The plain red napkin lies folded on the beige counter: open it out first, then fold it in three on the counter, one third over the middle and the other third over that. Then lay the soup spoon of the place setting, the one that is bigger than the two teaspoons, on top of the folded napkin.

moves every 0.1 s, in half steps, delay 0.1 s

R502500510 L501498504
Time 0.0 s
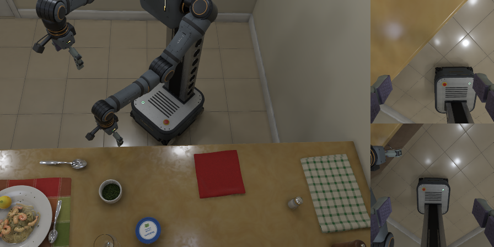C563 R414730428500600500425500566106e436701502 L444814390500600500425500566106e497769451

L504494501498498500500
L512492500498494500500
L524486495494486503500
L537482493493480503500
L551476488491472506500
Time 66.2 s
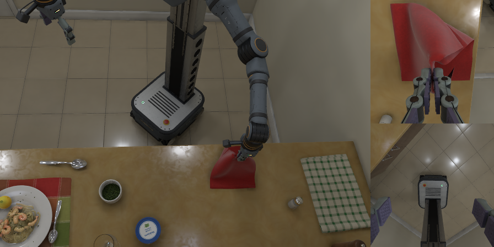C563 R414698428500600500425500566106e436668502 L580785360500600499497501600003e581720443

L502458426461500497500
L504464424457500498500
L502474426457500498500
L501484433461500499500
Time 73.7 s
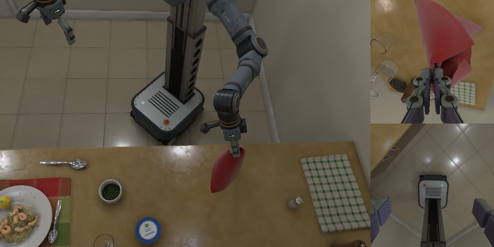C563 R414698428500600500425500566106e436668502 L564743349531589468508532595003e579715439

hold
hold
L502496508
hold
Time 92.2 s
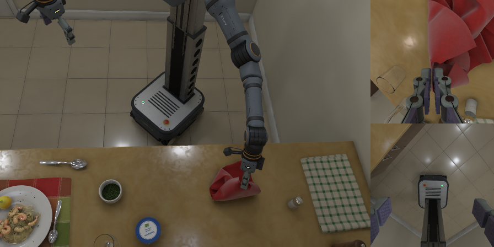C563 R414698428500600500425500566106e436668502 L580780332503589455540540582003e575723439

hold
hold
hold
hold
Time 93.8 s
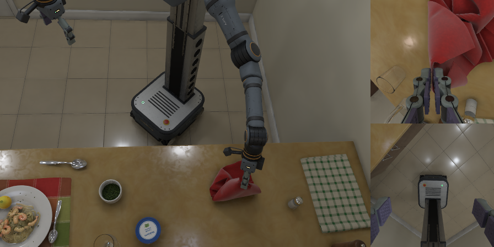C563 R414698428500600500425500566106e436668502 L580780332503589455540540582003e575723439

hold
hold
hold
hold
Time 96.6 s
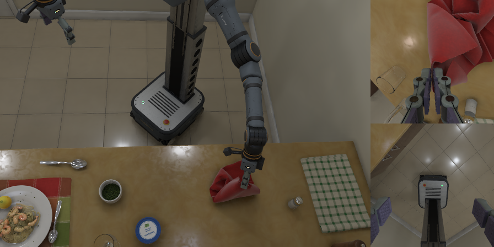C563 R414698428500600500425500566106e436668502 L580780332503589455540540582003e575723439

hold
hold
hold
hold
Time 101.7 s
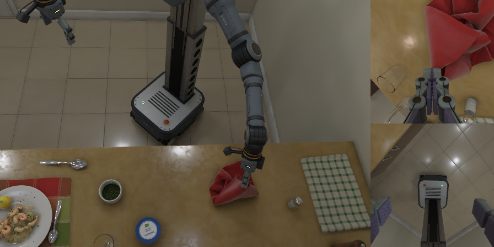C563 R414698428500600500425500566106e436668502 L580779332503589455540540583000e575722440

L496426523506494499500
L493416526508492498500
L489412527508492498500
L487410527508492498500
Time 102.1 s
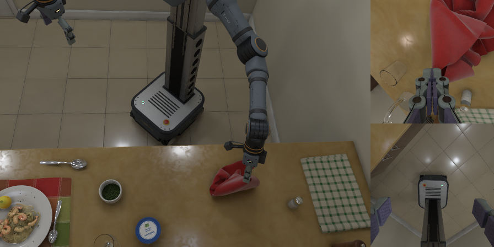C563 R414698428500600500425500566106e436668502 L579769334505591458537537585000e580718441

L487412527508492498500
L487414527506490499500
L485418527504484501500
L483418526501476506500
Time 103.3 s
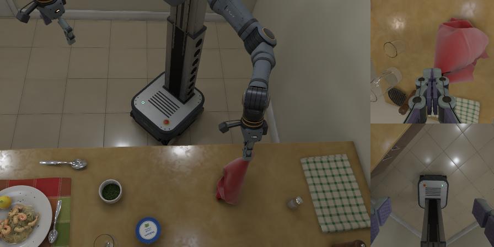C563 R414698428500600500425500566106e436668502 L570733342510592462492539592000e583706440

L470446524493456518500
L468452525493456518500
L466460525494458520500
L466466523492458522500
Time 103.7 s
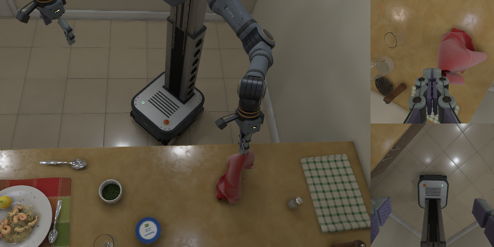C563 R414698428500600500425500566106e436668502 L565725345510592461468540586000e582706439

L464468523492460524500
L461470522490460524500
L459470522490460524500
L457472522490460524500
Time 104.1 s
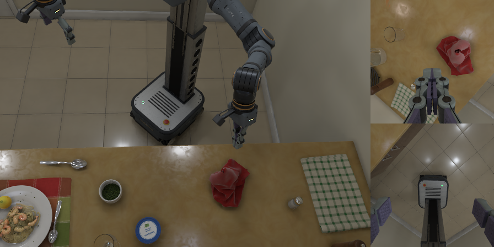C563 R414698428500600500425500566106e436668502 L559720347508591459446538575000e582705439

L456474523490460524500
L453476521488460525500
L451480522488460525500
L449482520488460525500
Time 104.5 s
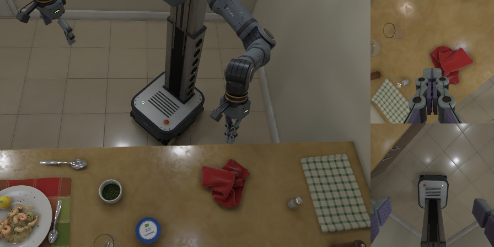C563 R414698428500600500425500566106e436668502 L552717350506590456427534559000e582705439

L447484520491460526500
L447486520491460526500
L445490521491460526500
L443494519491462526500
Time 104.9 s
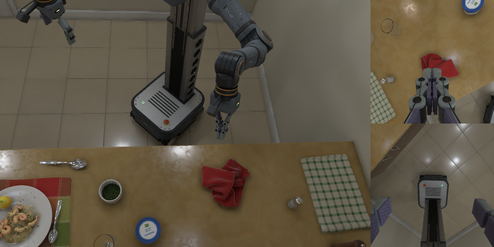C563 R414698428500600500425500566106e436668502 L544714352504588452412526541000e581707438

L441496520491462526500
L436496518491462528500
L432496517491462528500
L430498516491462528500
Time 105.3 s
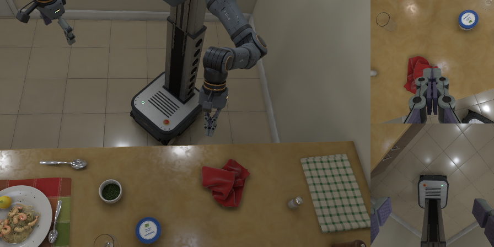C563 R414698428500600500425500566106e436668502 L535714354502586449403515521000e577711436

L434498515491466526500
L440500514492470524500
L451500511494476520500
L463498509495482515500
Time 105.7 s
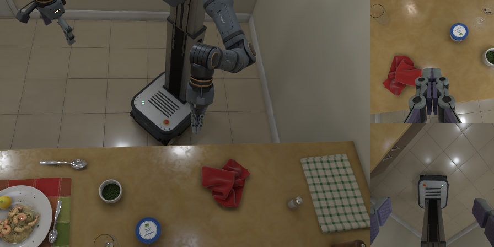C563 R413698428500600500425500566106e436668502 L525714356500584445400502503000e569717434

L477498508
L487498507499494504500
hold
hold
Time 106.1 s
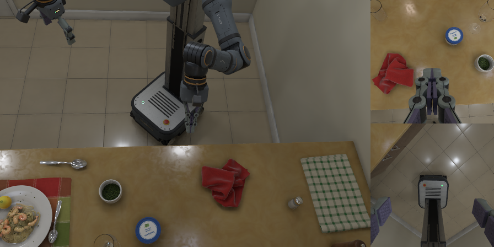C563 R414698428500600500425500566106e436668502 L521714356499583444400497496000e565720433

hold
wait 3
L503498504
hold
hold
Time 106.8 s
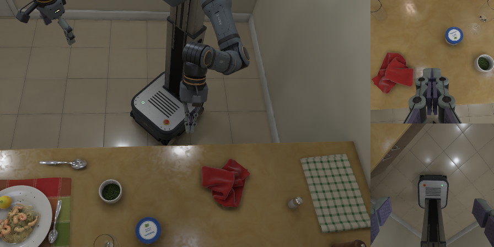C563 R414698428500600500425500566106e436668502 L521714356499583444400497496000e564720433

hold
L504512501502502500540
L506526499506504499540
L513550495512506498540
L519570494516508497540
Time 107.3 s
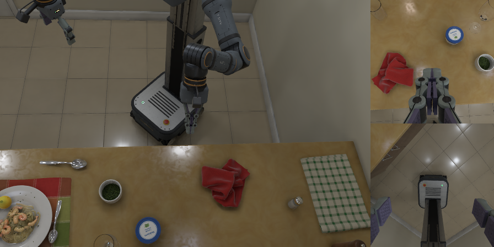C563 R414698428500600500425500566106e436668502 L522716356499583445400497497000e565720433

L527592493522508496540
L535606493524508495540
L544614496526508495540
L549616499526508497540
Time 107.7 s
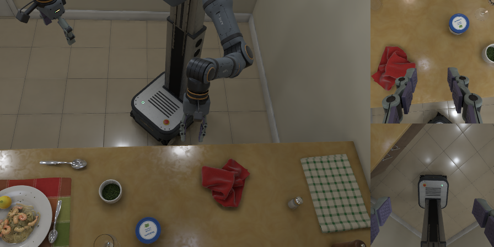C563 R414698428500600500425500566106e436668502 L525728354499588453400499501052e568721435

L551614502526508497540
L554610506524506499500
L557608509524504499500
L562604513522504500500
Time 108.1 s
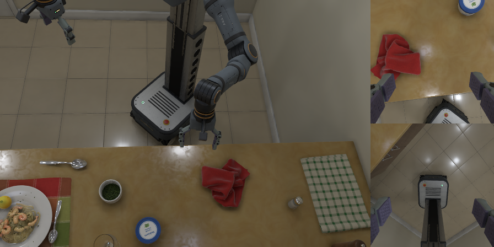C563 R414698428500600500425500566106e436668502 L532746353499594466400500505105e572722438

L568600515522502500500
L571596519520500500500
L575592520518498501500
L578588522516498501500
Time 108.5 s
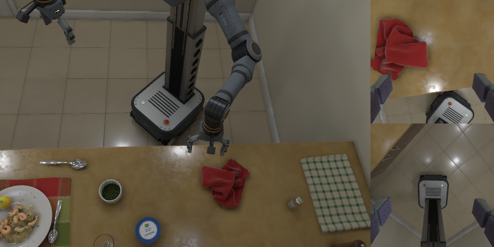C563 R414698428500600500425500566106e436668502 L541762354498597478400500506106e576722440

L582584525515496501500
L585580526514496499500
L589574528512494500500
L593572529512494500500
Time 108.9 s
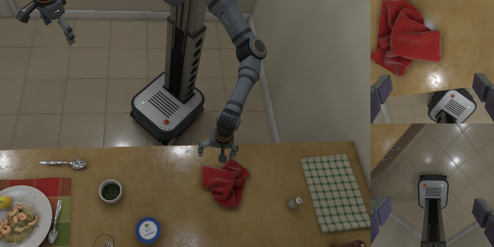C563 R414698428500600500425500566106e436668502 L553776357498599486400499505106e580721443

L597566530510492498500
L597560530510492498500
L591550529507492497500
L582540525506492497500
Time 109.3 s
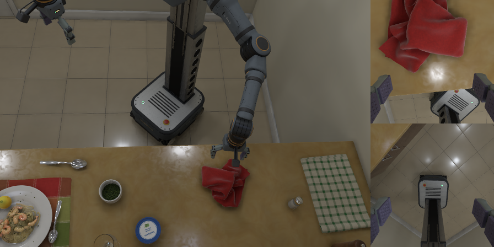C563 R414698428500600500425500566106e436668502 L567787360499600492400499501106e584720445

L567530522
L552520518502494498500
L533510514
hold
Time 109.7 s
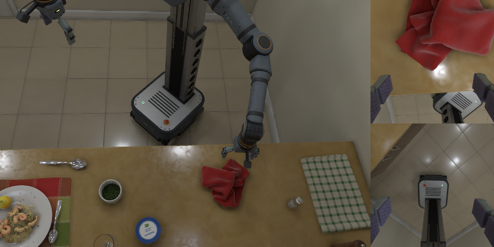C563 R414698428500600500425500566106e436668502 L579793363500600495400500498106e586719446

L507498507
hold
hold
hold
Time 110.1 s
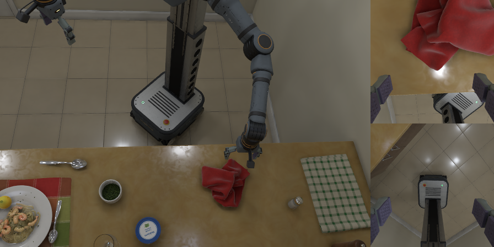C563 R414698428500600500425500566106e436669502 L581794363500600495400500497106e586719446

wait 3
L500496508
hold
hold
L499496506
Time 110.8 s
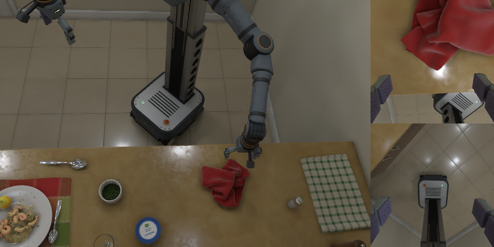C563 R414698428500600500425500566106e436668502 L581794363500600495400500497106e586718446

hold
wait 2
L503500506498504500460
L507504503494506501460
L513512502490512502460
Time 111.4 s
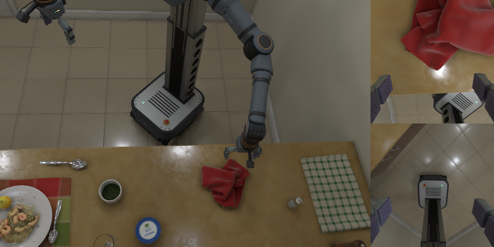C563 R414698428500600500425500566106e436668502 L581794363500600495400500497105e586718446

L518518501486516503460
L524526497484520503467
L528530497480522502500
L529534494478524502500
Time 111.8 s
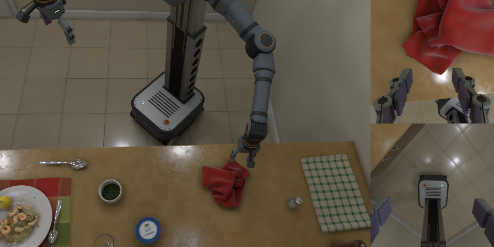C563 R414698428500600500425500566106e436668502 L583797363499599489400499504050e588717447

L529536494476526503500
L529536494476526505500
L530536496478526504500
L528532497480524504500
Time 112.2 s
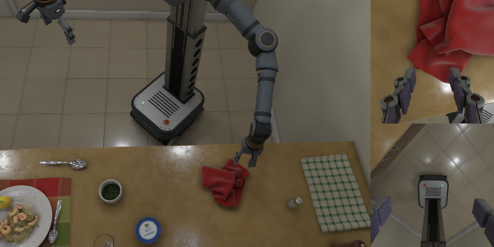C563 R414698428500600500425500566106e436668502 L587803361495598479402499517048e590717449

L526528497482522501500
L520522498484518501500
L514516499488514500500
L509508502
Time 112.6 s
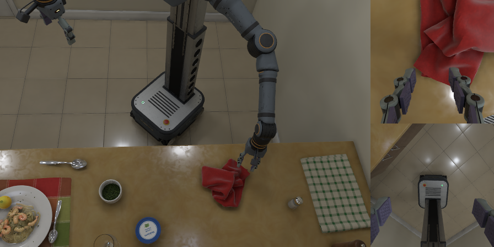C563 R414698428500600500425500566106e436669502 L591808360490595471404499529048e590720451

hold
hold
hold
hold
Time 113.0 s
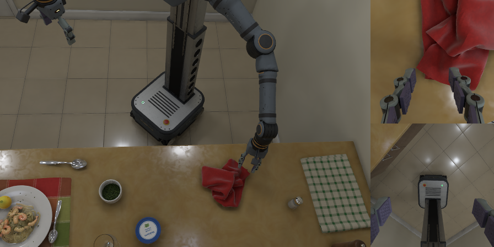C563 R414698428500600500425500566106e436669502 L592809359489594468406500533048e590721451

L499498504
L498502502498500498500
L498506498497498496500
L499510496497498493500
L499514494496496491500
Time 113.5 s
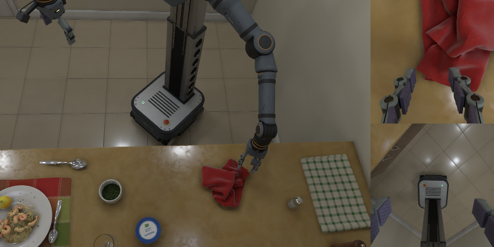C563 R414698428500600500425500566106e436669502 L592810359490594467405501533048e589722451

L499518494496496491500
L497518494496496491500
L497516496496496491500
L497512496
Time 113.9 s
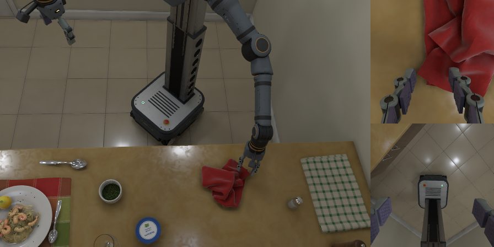C563 R414698428500600500425500566106e436669502 L592813357495594466405506531048e587726451

L498508498497498493500
L500504500
hold
hold
